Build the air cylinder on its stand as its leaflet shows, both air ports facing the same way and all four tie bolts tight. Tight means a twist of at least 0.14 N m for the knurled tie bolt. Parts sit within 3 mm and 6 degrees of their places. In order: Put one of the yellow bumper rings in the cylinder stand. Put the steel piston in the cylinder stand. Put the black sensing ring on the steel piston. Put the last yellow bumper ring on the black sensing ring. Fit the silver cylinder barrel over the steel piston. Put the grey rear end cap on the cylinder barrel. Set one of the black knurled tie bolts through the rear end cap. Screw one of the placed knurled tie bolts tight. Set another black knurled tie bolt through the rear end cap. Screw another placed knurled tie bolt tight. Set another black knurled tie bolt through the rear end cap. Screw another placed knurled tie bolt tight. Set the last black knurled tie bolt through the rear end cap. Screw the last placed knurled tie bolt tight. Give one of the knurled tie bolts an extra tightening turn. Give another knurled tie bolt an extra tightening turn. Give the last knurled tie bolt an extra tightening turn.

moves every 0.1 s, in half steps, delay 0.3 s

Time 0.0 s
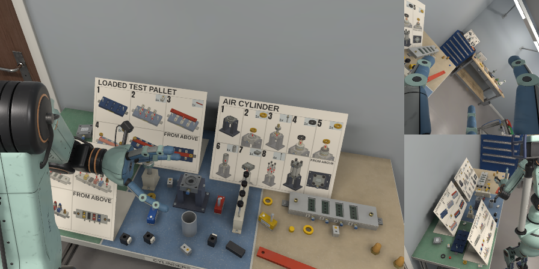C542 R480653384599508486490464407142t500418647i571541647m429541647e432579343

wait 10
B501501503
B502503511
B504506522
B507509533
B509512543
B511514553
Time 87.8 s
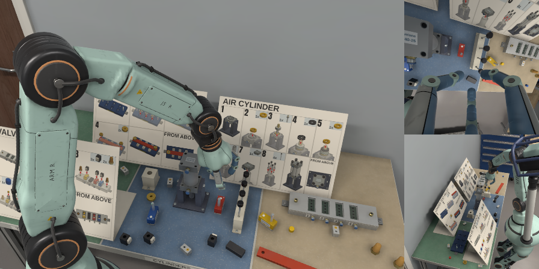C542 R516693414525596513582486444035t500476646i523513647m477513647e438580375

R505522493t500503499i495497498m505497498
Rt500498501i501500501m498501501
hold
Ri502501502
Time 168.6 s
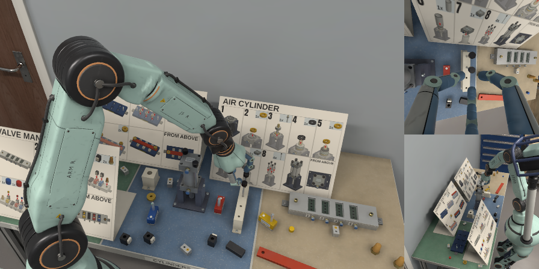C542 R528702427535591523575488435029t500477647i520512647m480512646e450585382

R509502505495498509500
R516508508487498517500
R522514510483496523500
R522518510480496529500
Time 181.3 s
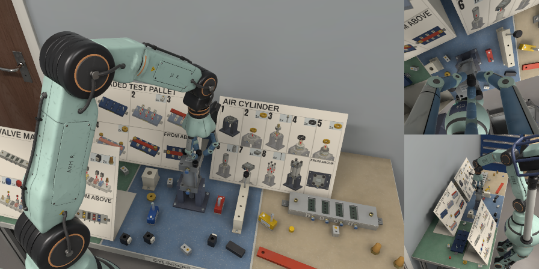C542 R498692440500600500550500414022t500481647i517509647m483509646e444585388

R500500500499392502500
R500500500500392500500
R500500500502394501500
R500500500501394503500m499500500
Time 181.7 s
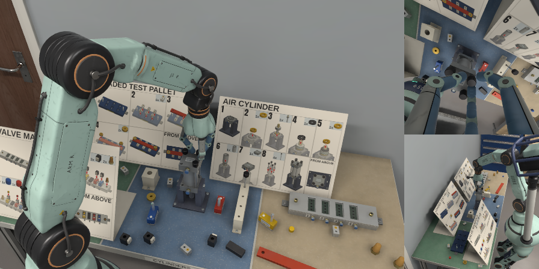C542 R497692440500600500597500477022t500481647i517509647m484509647e444585388

R500500500500394500500
R500500500500394500500
R500500500500394500500
R500500500500394500500
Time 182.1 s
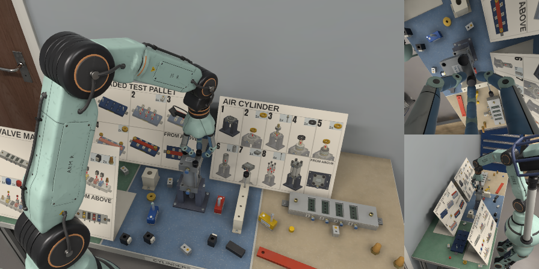C542 R497692440500600500584500555022t500481647i517509647m484509647e444585388

R500500500499394502500
R500500500499394502500
R500500500502394501500
R500500500502394501500
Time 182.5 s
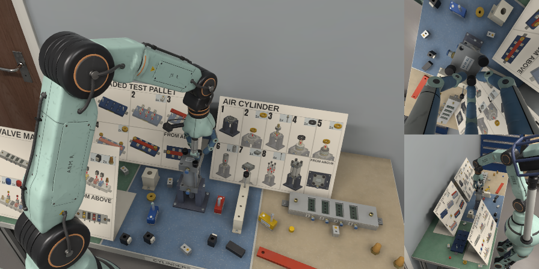C542 R497692440500600500518500598023t500481647i517509647m483509647e443585387

R500500500500394500500
R500500500500392500500
R500500500500392500500
R500500500500394500500
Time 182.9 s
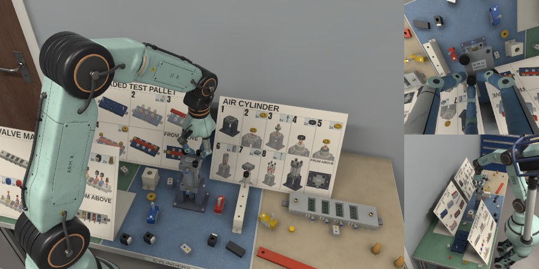C542 R497692440500600500433500575023t500481647i517509647m483509647e444585388

R500500500500396500500
R500500500502394501500
R500500500502400501500t500506500i496498500m505497500
R500500500500436500500
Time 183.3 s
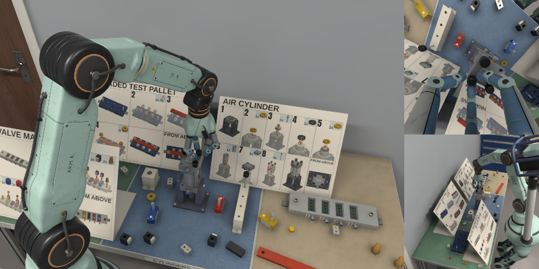C542 R497692440500600500401500512023t500481647i517509647m483509647e444585388

R500500500500474500500t500506500i495498500m506497500
R500500500500492500500t500502500i498499500m506497500
Rt500505497i495497497m506497496
Rt500509495i490494494m511494493
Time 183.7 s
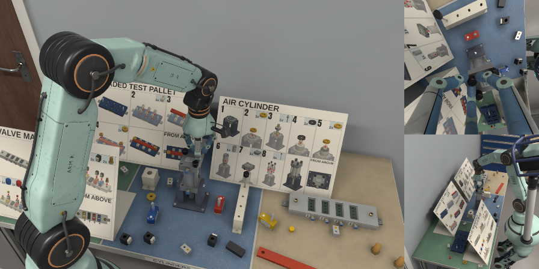C542 R498692440500600500411500455016t500485647i514508647m486507647e444585388

Ri490494494
R500500500500508500500
R500500500500546500500
R498500499500586500500i490494495m511494494
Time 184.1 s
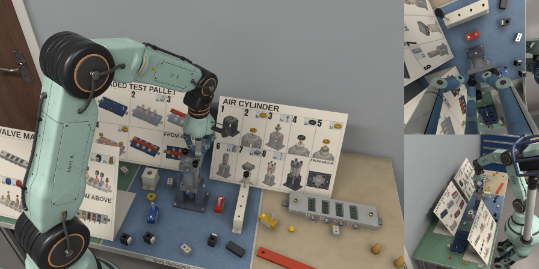C542 R498692440500600500412500453013t500486647i513508646m487507647e444585388

R498500499498604499500t500509496i489494494
R498500499498608499500t500510495i487493493m513493493
R500500500500608500500t500511495i486493493m514492492
R500500500500606500500
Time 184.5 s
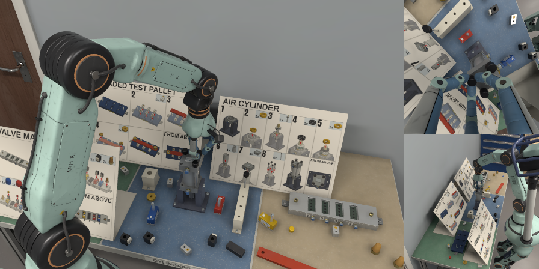C542 R498692440500600500400500495013t500486647i513507646m488507647e444585388

R498500499500608500500
R498500499500608500500
R500500500498608499500
R500500500498606499500
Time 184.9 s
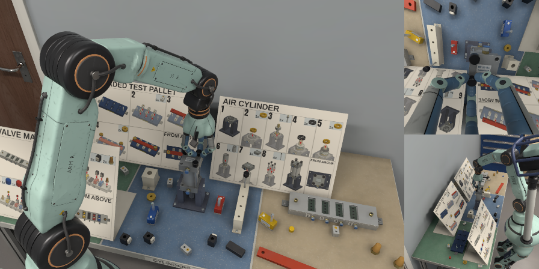C542 R498692440500600500429500570012t500486647i513507646m488507647e444585388

R499500502500606500500
R499500502500608500500
R500500500500610500500
R499500502501608498500
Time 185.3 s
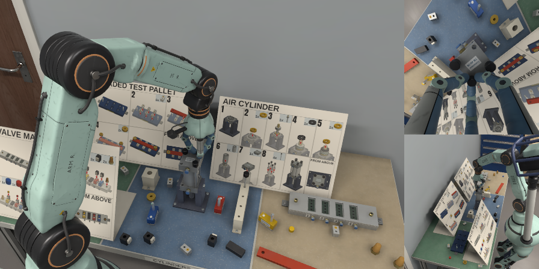C542 R498692440500600500502500600012t500486647i513507646m488507647e444585388

R499500502499608497500
R500500500498606499500
R500500500500608500500
R500500500500608500500
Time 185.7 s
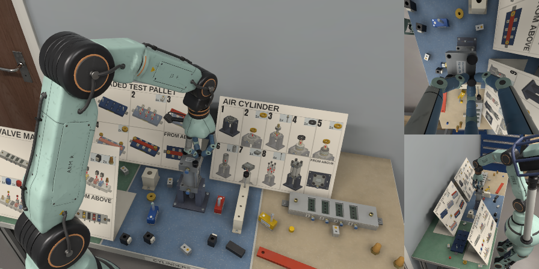C542 R497692440500600500575500566012t500486647i513507646m487506647e444585388

R500500500500606500500
R500500500500606500500
R500500500499608497500
R500500500499608497500
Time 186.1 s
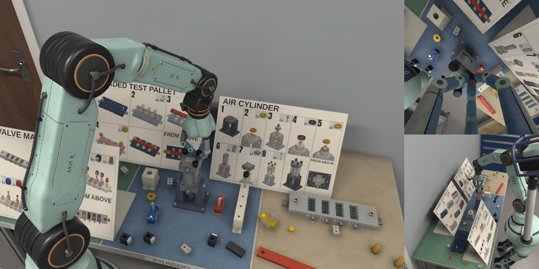C542 R497692440500600500600500491012t500486647i513507646m488507647e444585388

R500500500500610500500
R500500500500608500500
R500500500498606499500
R500500500498608499500
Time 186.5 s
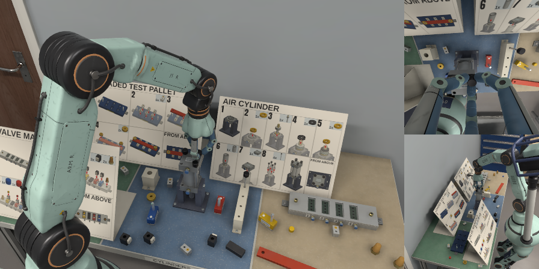C542 R497692440500600500561500421012t500486647i513507646m488507647e443585388

R500500500500608500500
R500500500501600498500t500508496i490495494m510494494
R500500500500558500500t500503498i496498498m504498498
R500500500500508500500t500499500i501500500m499501500
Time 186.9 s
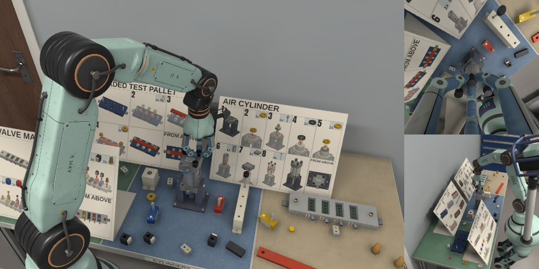C542 R497692440500600500483500401012t500486647i513507646m488507647e444585388

R500500500500454500500t500497500i502502500m497502500
R500500500500414500500t500497500i503502500
R500500500500396500500i502501500
R500500500500394500500i501500500m499501500
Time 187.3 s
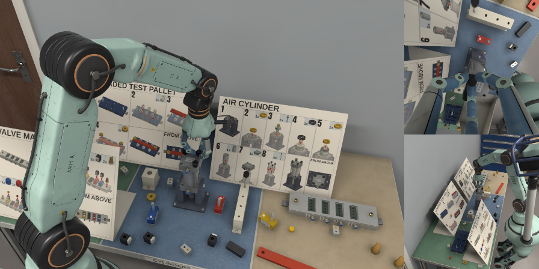C542 R497692440500600500457500410015t500485647i514508647m486507647e444585388

R500500500500392500500t500499500
R500500500499394502500
R500500500499394502500
R500500500502394501500
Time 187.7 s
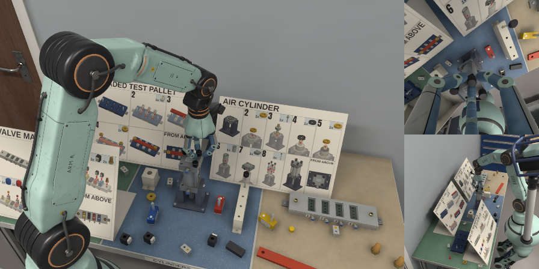C542 R497692440500600500532500405020t500482647i516509647m484509647e444585388

R500500500502392501500
R501500498500392500500
R500500500499394502500
R500500500499394502500
